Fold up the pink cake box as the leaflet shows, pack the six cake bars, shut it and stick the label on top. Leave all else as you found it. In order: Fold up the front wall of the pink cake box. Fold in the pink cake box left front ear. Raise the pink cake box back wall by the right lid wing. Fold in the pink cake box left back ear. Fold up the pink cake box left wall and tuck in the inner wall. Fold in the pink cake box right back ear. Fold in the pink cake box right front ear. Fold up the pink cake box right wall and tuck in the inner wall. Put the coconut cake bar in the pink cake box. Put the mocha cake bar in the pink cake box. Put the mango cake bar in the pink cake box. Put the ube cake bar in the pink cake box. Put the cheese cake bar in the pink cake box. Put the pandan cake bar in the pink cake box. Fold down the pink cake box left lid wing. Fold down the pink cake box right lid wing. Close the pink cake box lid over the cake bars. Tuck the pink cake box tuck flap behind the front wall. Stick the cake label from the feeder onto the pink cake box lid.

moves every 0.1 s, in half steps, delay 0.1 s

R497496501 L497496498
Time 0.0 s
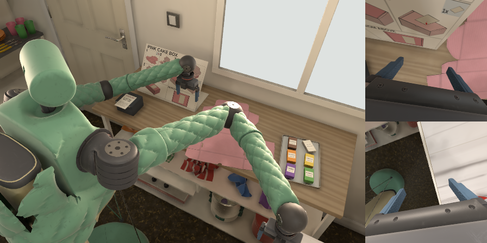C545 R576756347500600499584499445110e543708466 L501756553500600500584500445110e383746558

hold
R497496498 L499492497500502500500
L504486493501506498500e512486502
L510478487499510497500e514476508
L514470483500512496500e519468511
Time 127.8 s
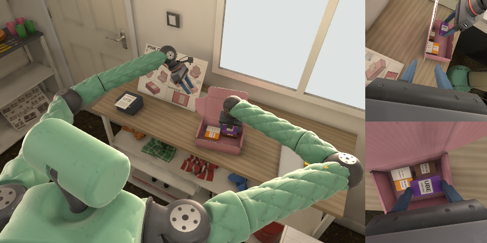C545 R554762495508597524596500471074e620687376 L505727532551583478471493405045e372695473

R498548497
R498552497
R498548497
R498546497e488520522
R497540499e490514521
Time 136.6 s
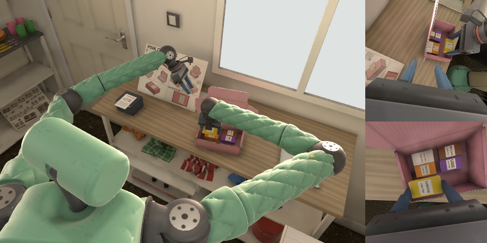C545 R529761493508597524596499471074e614688390 L506727532551583478471493405045e372695473

hold
R497520492
R497544488
R497556485
R498552489
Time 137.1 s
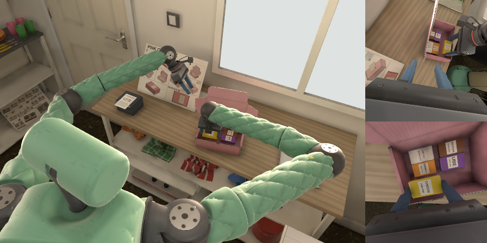C545 R529769491508597524596499471074e614692389 L506727532551583478471493405045e372695473

R499552491e494520509
R497550495
R496538498
R500528500
R503514508
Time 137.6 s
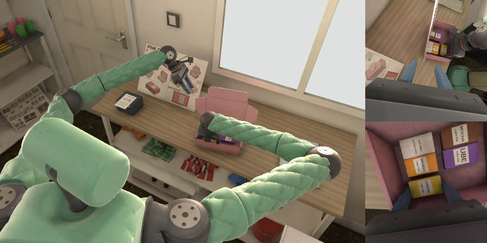C545 R529781491508597524596499471074e613696390 L506727532551583478471493405045e372695473

R503506512500500500514
R503498508500500500507
R501496502
hold
R497492499
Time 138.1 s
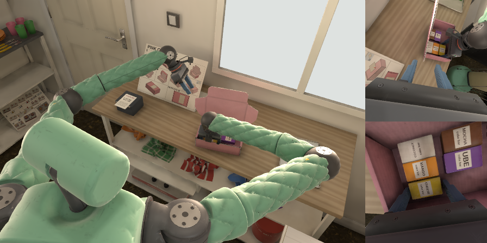C545 R530783492508597524596500471081e612697391 L506727532551583478471493405045e372695473

R496476498
R497450495
R503414491e505468497
R517390486502500499505e516456480
R557400474
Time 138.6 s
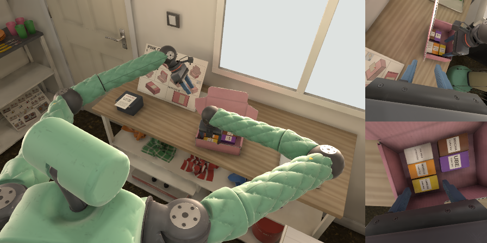C545 R533764491508597525596500471083e615690387 L506727532551583478470493405045e372695473

R598436463500496500500
R625468460498478501500
R628488461498458501500e537488396
R632498460500448500500e531488395
R628498461502444499500
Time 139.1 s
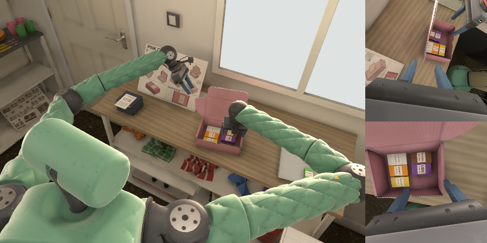C545 R563758482501597525600500497086e626685358 L506727531551583478471493405045e372695473

R625494457501446497500
R625492453499446498500
R619494445500446500500
R617500434500446500504
R619502426502444499500
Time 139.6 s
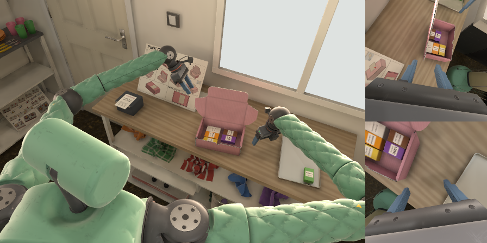C545 R600758466487597522587500550086e630683332 L506727532551583478471493405045e372695473

R610504424502444499500
R609504425499446498500
R610502427499446498500
R609508425499444498500
R604518426500446500500
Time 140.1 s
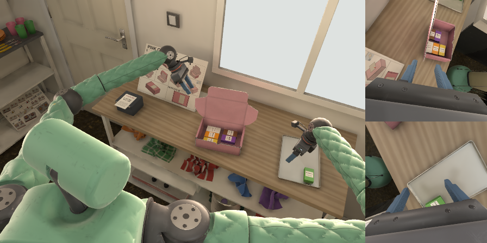C545 R627760449479597515556499583090e630681316 L506727532551583478471493405045e372695473

R593550434500454500500
R573574447500464500500
R539554472501480497500
R511518491
hold
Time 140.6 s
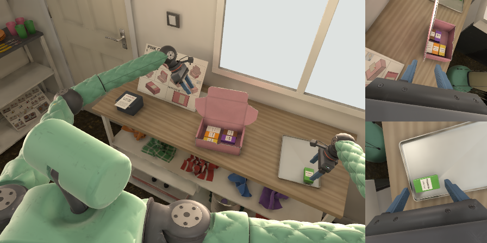C545 R643773438476597509532499595090e630681314 L506727532551583478471493405045e372695473

hold
R498494497500500500500
R499496498
R499506498
R496524498
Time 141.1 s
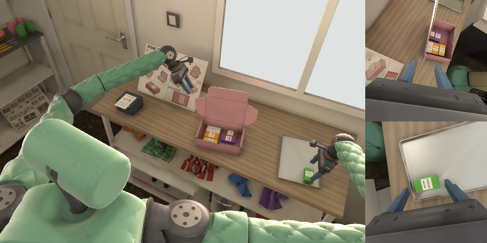C545 R643774438476597509532499595090e630681314 L506727532551583478471493405045e372695473

R495532496
R496528498
R497520499
R497512499
R497504499500500500477
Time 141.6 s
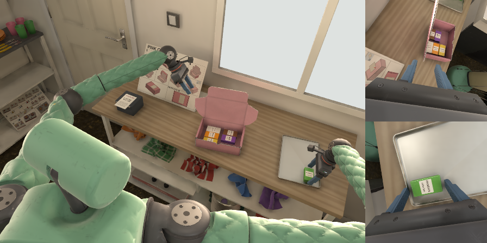C545 R642781438476597509532499595090e630682316 L506727532551583478471493405045e371695473

hold
hold
hold
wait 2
R497486499
R497468499500500500504
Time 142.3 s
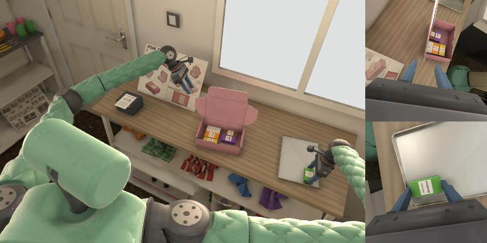C545 R642781438476597509532499595074e630682316 L506727532551583478471493405045e371695473

R484442506500502500500
R459412518500508500500
R431412537500524500500
R410434555500544500500
R397464566500560500500
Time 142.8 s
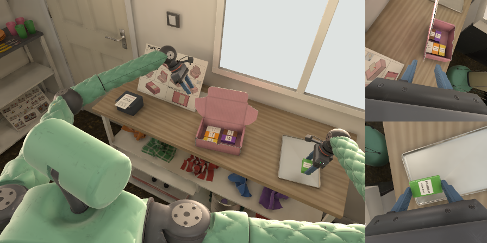C545 R632764444477597512544499590074e630681315 L505727531551583478471493405045e371695473

R392478569500566500500
R392484569500566500500
R398486568500564500500e502510571 Le523504502
R395486570501564502500e500508584
R388482577501570502500e499506599
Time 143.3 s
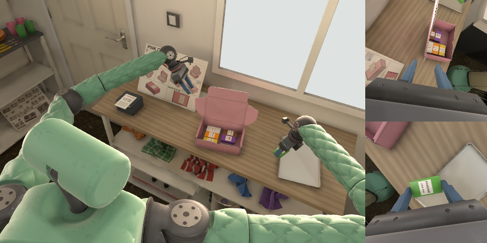C545 R607760461488597521585499553074e630683327 L506727532551583478470493405045e372695473

R380486573500570500500e493510613
R383492559500566500500e490512608
R381498545500564500500e485512608
R374502538500566500500e479510620
R373504534500554500500e474510620
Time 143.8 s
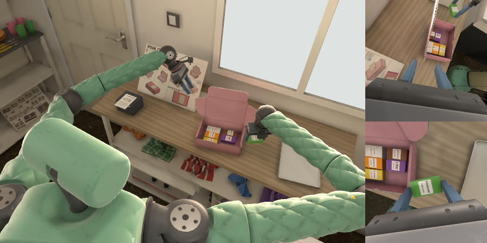C545 R572759479504597524599499486074e627684354 L506727532551583478470493405045e372695473

R372504532503532501500
R398504524501516502500
R451500509500506500500
R487496499
hold
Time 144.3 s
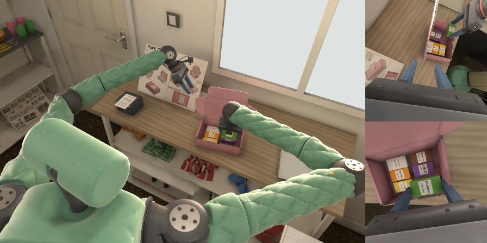C545 R552761485508597524596499471074e623686370 L506727532551583478470493405045e372695473

R499496498
R496510498
R492530496
R493546493
R494552492
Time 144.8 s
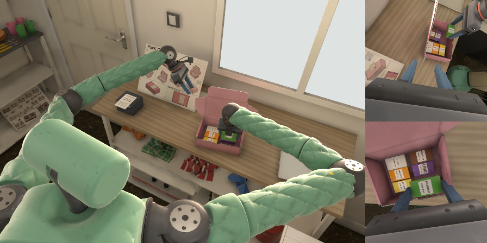C545 R551765484508597524596499471074e622689370 L505727532551583478471493405045e372695473

R496550493
R497550495e492514520
R496542498
R497532499
R501520504
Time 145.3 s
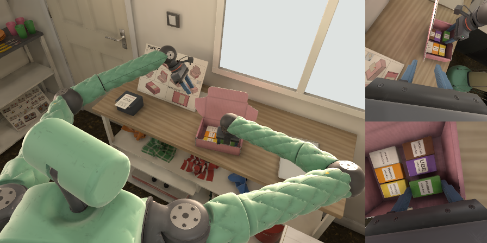C545 R551779483508597524596499471074e621692372 L506727532551583478471493405045e372695473

R504506514
R504500514500500500514
R499498506500500500507
R497496499
hold
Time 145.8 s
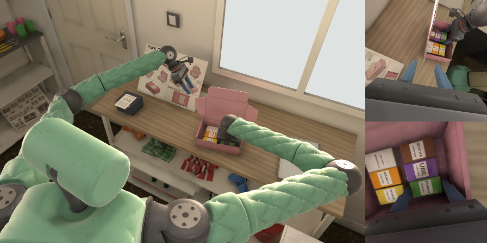C545 R552781486508597524596500471082e621693374 L506727532551583478471493405045e372695473

hold
hold
R498486497
R498466497
R497442495
R494426492
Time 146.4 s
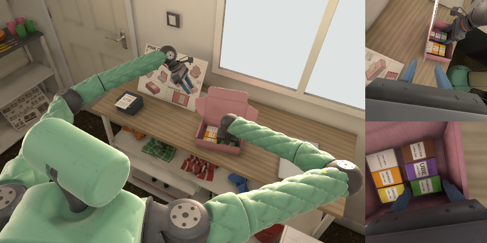C545 R552777486508597524596500471081e621691372 L506727532551583478471493405045e372695473

R494420492500500500482
R494416494e499478506
R491416501500496500473e496476512
R489416509500488500500e496478515
R487416516500472500491e493480519
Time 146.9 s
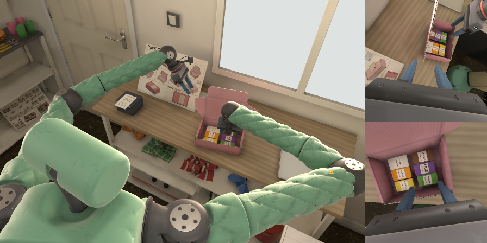C545 R550754486507597525597500475054e622684370 L506727532551583478471493405045e372695473

R487420523499450498500e493482522
R483424528500438500491e492480524
R480424535500432500500
R478428539500432500491
R476436540500434500500
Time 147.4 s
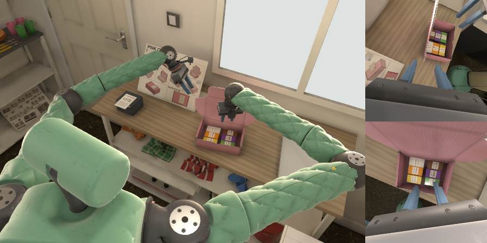C545 R546734494494597524596499528027e621679375 L506727532551583478471493405045e372695473

R472436545502432499491
R472440545500434500500
R472440548500434500491e469488566
R472438548500432500500e464482572
R472436548502432499492
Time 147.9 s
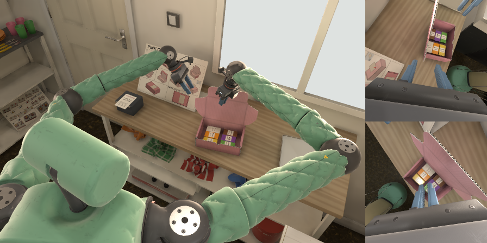C545 R540720505481597517566500575008e615674388 L506727532551583478471493405045e372695473

R472438545502434499500
R479452533500450500500
R490476514500476500500
hold
R499496496
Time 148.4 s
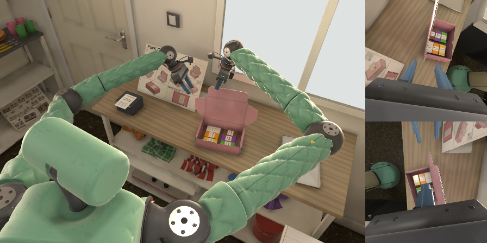C545 R535710514476597508529500596000e609672398 L506727532551583478470493405045e372695473

hold
hold
R501498526 L512520497499500498494
R504500553 L529542493497500499489
R507500565e459498558 L538556492498502501500
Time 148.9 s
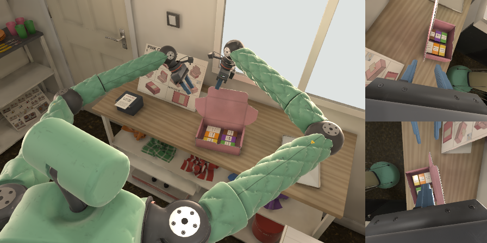C545 R536709517476597508530499595000e606673402 L508730531552583478470493405045e375698473

R509502561 L535550491498502501488
R508514548 L531542485
R503534529 L521528484500500500488e542516494
R499550513502498499500 L509514489
R497556502 L501504494502500499486
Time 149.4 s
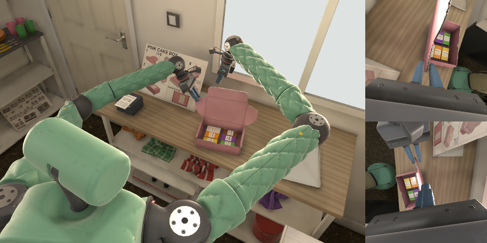C545 R538715530476597508530500596000e601674409 L516742529551583476469491405013e381702472

R498538497
R497510495
R491494475
R482490452
R480492444
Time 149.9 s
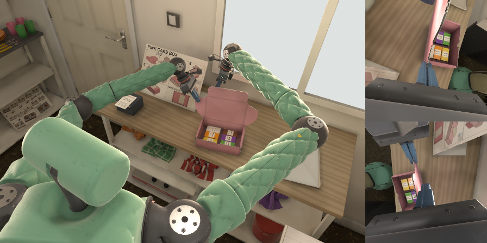C545 R537722527476597508529499596000e604677406 L516742529551583476469491405002e381702472

R479500447e512506482
R481514453e510510486
R484530458e506518491
R488546467497500499500e502524496
R492556477e500526500
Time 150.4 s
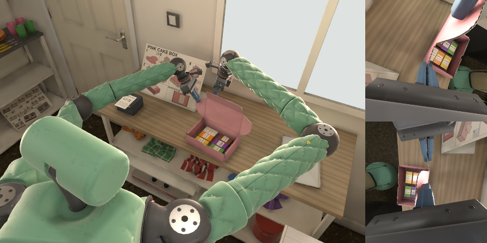C545 R532726515476597509529498596000e608678399 L517742528550583476468492406003e382702472

R499550488
R502542496
R503534501
R501532502
R500526500
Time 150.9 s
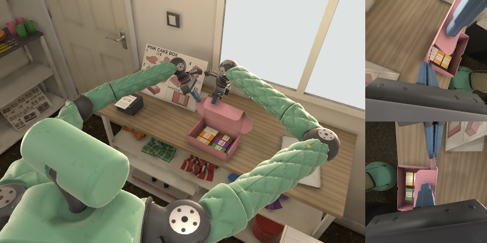C545 R533734514476597510529498596000e609681399 L517742528551583476468492406002e382703472

R502518496
R518498491
R536474481
R559446480
R577428482500502500514e515480476 L497498495501500502500e522504497
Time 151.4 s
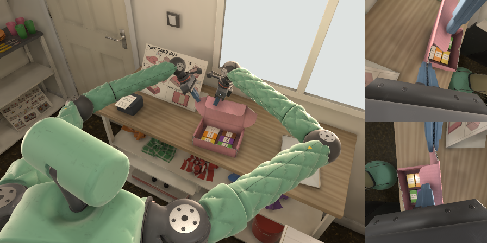C545 R538733512476597508529499596000e611681394 L516742529552582476469491405002e381703472

R593442477501506509510e523488458
R598474466502512518520e531508441
R604492462502516521500e531518431
R603494463504516521520e527518436
R607496465504516521500e524518438
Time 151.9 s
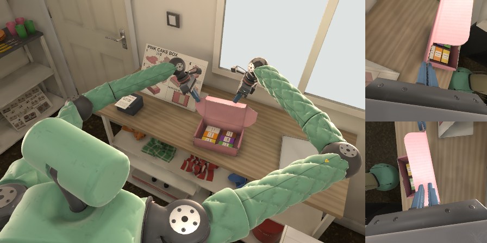C545 R563724506465593512538502593029e621680375 L516742529552582476469491405002e381703472

R607502472504516521510e517520450
R597522491504514521500e508522473
R585540506503514519500e501522494
R550534507501510512500
R517510503501504504500
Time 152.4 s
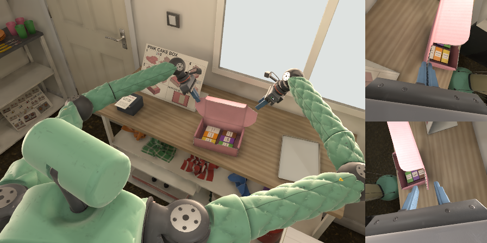C545 R589730503451584521549507587040e625684364 L516742529551582476469491405002e381703472

hold
hold
hold
L498498497
R487512494500502500494
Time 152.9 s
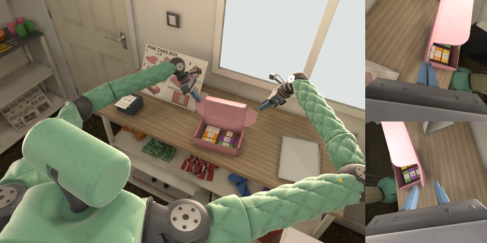C545 R590730503450584521549508587040e625684364 L516742529551582476469491405002e381703472

R465538490500504500500
R456552491498504501486
R464546500
R476530504500500500488
hold
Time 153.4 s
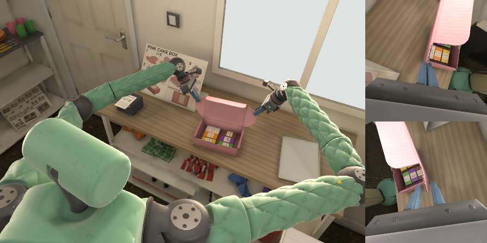C545 R582742503450584521551509585014e624687364 L516742529551582476469491405002e381703472

hold
hold
R499496498500500500486
hold
hold
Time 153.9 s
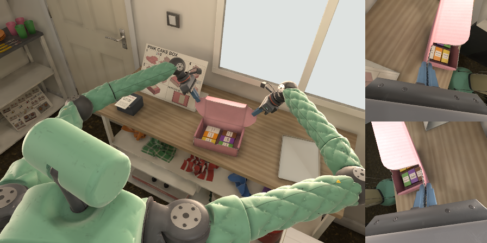C545 R582742503450584522551508586002e624688364 L516742529551582476469491405002e381703472

R496496498
R494496494500510500500 L497498495501490502500
R491496489501526497500 L493500490502474503500
R484498484502540496500 L492502481505456504500
R480502477504552495500e508492466 L491504472508442504500e459486503
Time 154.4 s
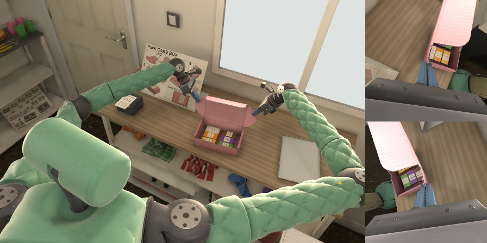C545 R581742502455584529562507578002e626687358 L516742528553583483482492402002e375702472

R477504477504558495500e508490466 L494504470507436503500e463478503
R477504479504558495500 L496504469507434503500e482486502
R476504482504558495500 L499506469506434501500e501524497
R475506483505558497500 L503506469506436498500e518576488
R472506483506558498500 L506506469506436498500e535592484
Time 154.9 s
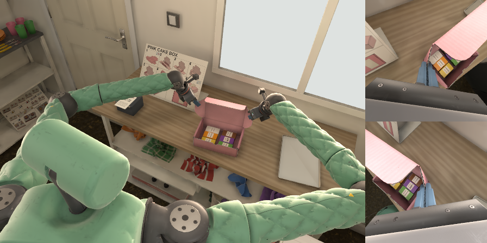C545 R576742497481583552594499535002e628684348 L516742520551583522540500408002e366704471

R471508486507562500500e497520517 L509508470507432496500e547566488
R471508488507562500500e493526533 L512508471507430493500
R471508488510560501500 L514510471508430490500
R469508489514562503500 L516512473509432489500
R472510487518552502500 L511512473513444487500
